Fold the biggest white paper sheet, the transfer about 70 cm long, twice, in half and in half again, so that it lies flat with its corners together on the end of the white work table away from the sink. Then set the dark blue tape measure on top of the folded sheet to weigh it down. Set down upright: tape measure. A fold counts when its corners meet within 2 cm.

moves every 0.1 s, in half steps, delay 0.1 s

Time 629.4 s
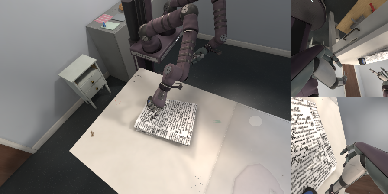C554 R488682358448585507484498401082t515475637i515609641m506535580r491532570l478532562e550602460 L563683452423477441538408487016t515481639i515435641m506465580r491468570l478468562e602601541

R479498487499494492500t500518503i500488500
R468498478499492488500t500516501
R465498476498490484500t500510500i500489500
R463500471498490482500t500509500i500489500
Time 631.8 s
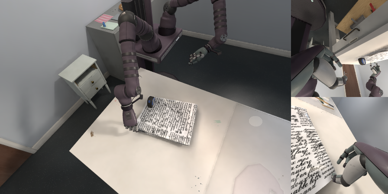C554 R460699338500600499518499402017t515518639i515565640m506535580r491532570l478532562e467587435 L563683452423477441538408487016t515481639i515435641m506465580r491468570l478468562e603601541

hold
R500506504
R497516506
R497526506
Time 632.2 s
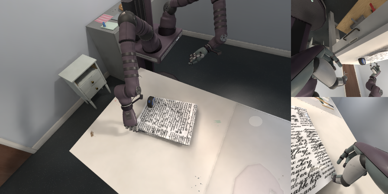C554 R460700338500600499518499402017t515518639i515565640m506535580r491532570l478532562e467588435 L563683452423477441538408487016t515481639i515435641m506465580r491468570l478468562e603601541

R497528506
R500526504
R500520504
R500518502
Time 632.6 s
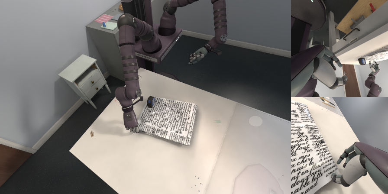C554 R460705339500600499518499402017t515518639i515565640m506535580r491532570l478532562e465590433 L563683452423477441538408487016t515481639i515435641m506465580r491468570l478468562e603601541

R500514502
R500512502
R500510502
R500508502
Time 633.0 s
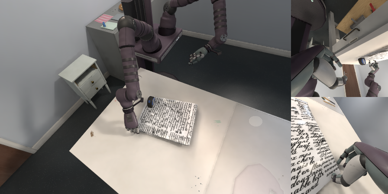C554 R460708339500600499518499402017t515518639i515565640m506535580r491532570l478532562e465592432 L563683452423477441538408487016t515481639i515435641m506465580r491468570l478468562e603601541

hold
R500502504t500501500
hold
R500502504
Rt500501501
hold
Rt500506500
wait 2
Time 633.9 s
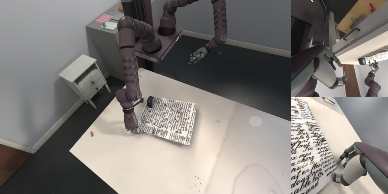C554 R460709339500600499518499402016t515519640i515566640m506535580r491532570l478532562e465592431 L563683452423477441538408487016t515481639i515435641m506465580r491468570l478468562e603601541

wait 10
Rt500505500
hold
hold
hold
hold
hold
hold
hold
hold
R500504502506500501500
R500504500510500501500
R500504500510500501500
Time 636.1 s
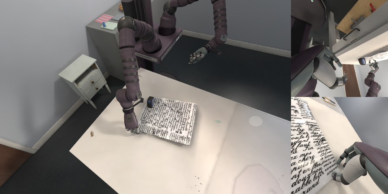C554 R460709339500600500518500402013t516522640i515566640m506535580r491532570l478532562e465592431 L563683452423477441538408487016t515481639i515435641m506465580r491468570l478468562e603601541

hold
hold
hold
Rt501505500
hold
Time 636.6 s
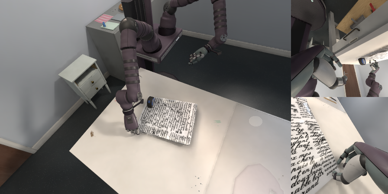C554 R460709338500600504518504402010t515524640i515565640m506535580r491532570l478532562e467593430 L563683452423477441538408487016t515481639i515435641m506465580r491468570l478468562e603601541

hold
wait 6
Rt499490500
hold
hold
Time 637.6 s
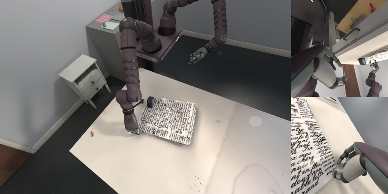C554 R460709338500600504518504402011t516524640i515565640m506535580r491532570l478532562e467593430 L563683452423477441538408487016t515481639i515435641m506465580r491468570l478468562e603601541

hold
hold
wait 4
R499504506496500500500
R499504508492500499500
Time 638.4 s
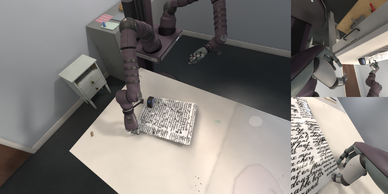C554 R460709338500600503518503402016t515518640i515564640m506535580r491532570l478532562e467593430 L563683452423477441538408487016t515481639i515435641m506465580r491468570l478468562e603601541

R499504508492500499500
hold
hold
hold
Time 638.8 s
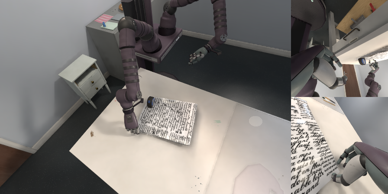C554 R460709339500600499518499402016t515518640i515565640m506535580r491532570l478532562e465593431 L563683452423477441538408487016t515481639i515435641m506465580r491468570l478468562e603601541

Rt501510500
Rt501511500
hold
hold
hold
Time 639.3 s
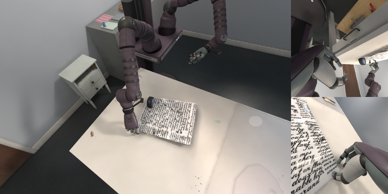C554 R460708339500600500518500402011t515524640i515566641m506535580r491532570l478532562e465592431 L563683452423477441538408487016t515481639i515435641m506465580r491468570l478468562e603601541

hold
Rt501505499
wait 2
R500504504
hold
Lt500502501i500497501m500500502
Lt500513502i501484502m499499513
Lt500528502i504471502m498482542
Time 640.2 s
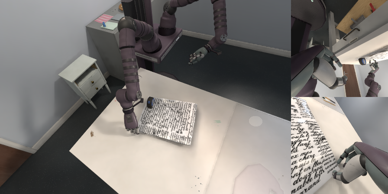C554 R460709339500600500518500402009t516526640i515566641m506535580r491532570l478532562e465592431 L563683452423477441538408487017t515481640i515434641m506465581r491468570l478468562e603601541

Lt501534499i508463499m499451553
Lt500530496i507472498m501438542
Lm502446517
Li502495499m501469504
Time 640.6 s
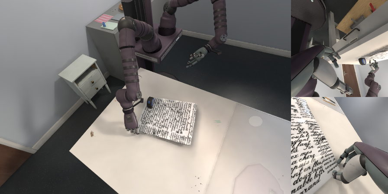C554 R460709339500600500518500402009t516526640i515566641m506535580r491532570l478532562e465592431 L563683452423477441538408487094t515517640i522395642m505422637r491468570l478468562e603601541

Lt500502499m500486500
hold
hold
hold
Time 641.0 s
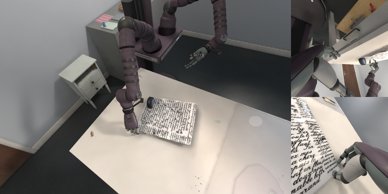C554 R460709339500600500518500402009t516526640i515566641m506535580r491532570l478532562e465592431 L563683452423477441538408487115t515524637i524390641m506390641r491468570l478468562e603601541

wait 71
L494498497504498502500t500496502i500503500m500503500
L491498493507496505500t500482503i500512500m500512500
L485496490509494505500t500483502m500512500
L485498488511494505500t500487500i500511500m500512500
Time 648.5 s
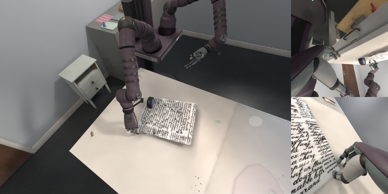C554 R460709339500600500518500402009t516526640i515566641m506535580r491532570l478532562e465592431 L562683452424477439539409486109t515518639i524395641m506395641r491468570l478468562e602601541

L481498488513492508500t500492499i500511500m500512500
L482498486515492510500t500496500i500511500m500511500
L478496485517492510500t500497501i499500500m500501500
L476496485517492510500t500491501i500502500m500502500r500499498l500500498
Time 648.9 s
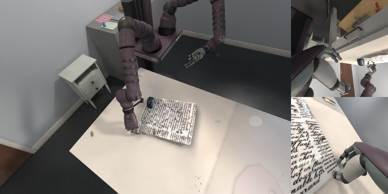C554 R460709339500600500518500402009t516526640i515567641m506535580r491532570l478532562e465592431 L559683448428479434545413480075t515502640i524412641m506412641r491468570l478468562e600600539

L472496482519490510500t500497500m500502500r500500499l500501500
L470498482519490510500t500493500i500507500m500507500r500500498l500500499
L466496480519490510500t500490499i499508499m500508498r500500496l500499497
L464496477519488512500t500504500i500501500m501500500r500500501l500500501
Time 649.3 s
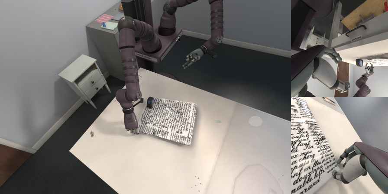C554 R459709339500600500518500402009t516526640i515566641m506535580r491532570l478532562e465592431 L554683444434482427551419473066t515496640i524415641m506416641r491468568l478468561e598599536

L464494477521488513500
L463496477523488513500t500510500m500496501
L459494477523488513500
L455496476523488513500
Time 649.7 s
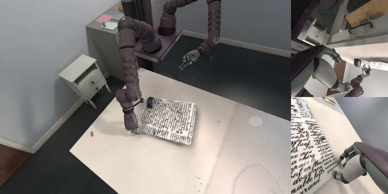C554 R459709339500600500518500402009t516526640i515566641m506535580r491532570l478532562e465592431 L548683439440487421560427467072t515501640i524415641m506415640r491468570l478469563e595598533

L455496474523488513500
L455496474523488513500
L455496472523488513500
L453494472522488515500
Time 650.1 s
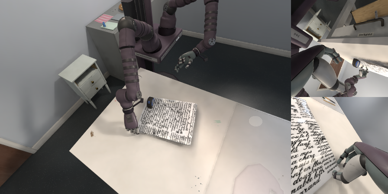C554 R459709339500600500518500402009t516526640i515566641m506535580r491532570l478532562e465592431 L541683434447494415568437462072t515501640i524415641m506415640r491468570l478469563e590597529

L451496472522488515500
L449496472522488515500
L449498472525488513500
L449496470525488513500
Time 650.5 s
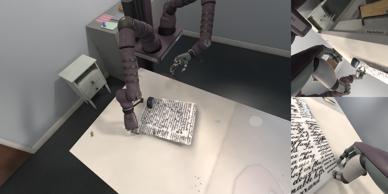C554 R459709339500600500518500402009t516526640i515566641m506535580r491532570l478532562e465592431 L534683429453501412575448460072t515501640i524415641m506415640r491468570l478469563e587597526

L447498469523488513500
L445500469521488513500
L441504471521488513500
L441506473521488513500
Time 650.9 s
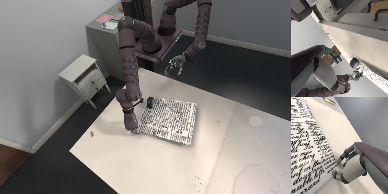C554 R459709339500600500518500402009t516526640i515566641m506535580r491532570l478532562e465592431 L523683422460512409583462459072t515501640i524415641m506415640r491468570l478469563e580598520

L441510473521488513500
L441514475521490513500e460512469
L441516475519490510500
L439516474519490510500
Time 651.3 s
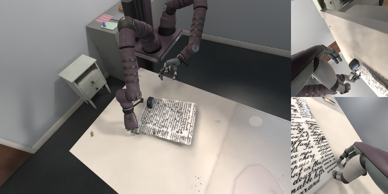C554 R459709339500600500518499402009t516526640i515566641m506535580r491532570l478532562e465592431 L515686417465519409587472460072t515501640i524415641m506415640r491468570l478469563e576599516

L441516475517490510500
L442518477517490510500
L444518477515490510500
L446516479515492510500
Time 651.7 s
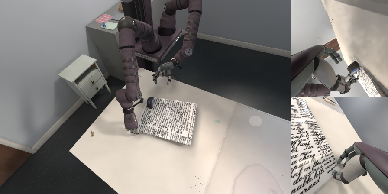C554 R459709339500600500518500402009t516526640i515566641m506535580r491532570l478532562e466592431 L504689412469527409591482463072t515501640i524414641m506414640r491468570l478469563e569602511

L452514480515492508500
L454514482513494508500
L460510483511494507500
L464510485509494507500
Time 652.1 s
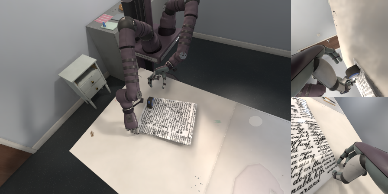C554 R459709339500600500518500402009t516526640i515566641m506535580r491532570l478532562e466592431 L495693408471534411594491466072t515501640i524414641m506414640r491468570l478469563e563606507

L477504491
hold
L498498502502500500500
hold
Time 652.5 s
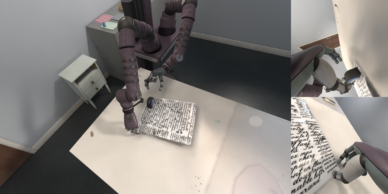C554 R459709339500600500518500402009t516526640i515566641m506535580r491532570l478532562e466592431 L491694406473537411595495469072t515501640i524414641m506414640r491468570l478469563e560608505

L500498502500500500500
L500500500
L497504494
L492508483
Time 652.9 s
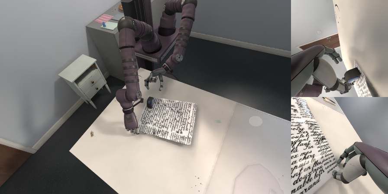C554 R459709339500600500518500402009t516526640i515566641m506535580r491532570l478532562e466592431 L491694406472538412595495468072t515501640i524414641m506414640r491468570l478469563e559608505

L487514472
L484516466
L483516462
L481512457
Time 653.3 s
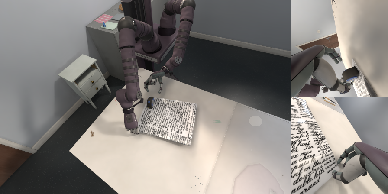C554 R459709339500600500518499402009t516526640i515566641m506535580r491532570l478532562e466592431 L489697401472538412595495468072t515501640i524414641m506414640r491468570l478469563e556612502

L482510453
L481508455
L481506457
L483506460
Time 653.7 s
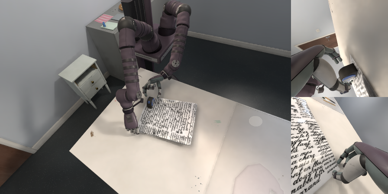C554 R459709339500600500518500402009t516526640i515566641m506535580r491532570l478532562e466592431 L486699393472538412595495468072t515501640i524414641m506414640r491468570l478469563e549618499

L484504464
L488502470
L492498483
hold
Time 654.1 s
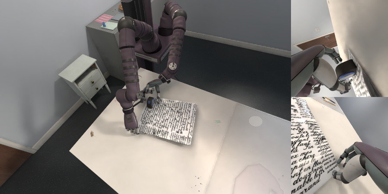C554 R459709339500600500518500402009t516526640i515566641m506535580r491532570l478532562e466592431 L483700385472538412595495468072t515501640i524414641m506414640r491468570l478469563e542624496

L500498500
hold
hold
Lt500494500i500505500m500505500
hold
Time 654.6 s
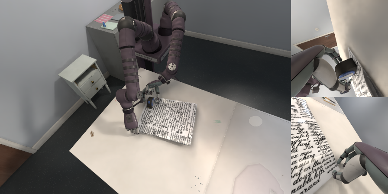C554 R459709339500600500518500402009t516527640i515566641m506535580r491532570l478532562e466592431 L483700384473538412595495468072t515501640i524415641m506415640r491468570l478469563e542624496

Li500505500m500505500
Li500505500m500505500
Lt500498500i500505500m500505500
Li500506500m500505500
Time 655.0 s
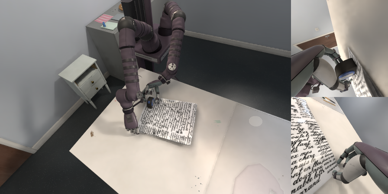C554 R459709339500600500518500402009t516527640i515566641m506535580r491532570l478532562e466592431 L483700384473538412595495469059t515495640i524422641m506422641r491468570l478469563e542624496

Lt500497500i500506500m500505500
Lt500497500i500506500m500505500
Lt500497500i500506500m500505500
Lt500497500i500506500m500505500
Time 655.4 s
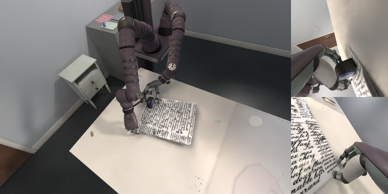C554 R459709339500600500518500402009t516527640i515566641m506535580r491532570l478532562e466592431 L483700384473538412595495469049t515492640i524429641m506428640r491468570l478469563e542624496

Lt500496500i500506500m500505500
Li500506500m500505500
Lt500496500i500506500m500505500
Lt500496500i500506500m500505500
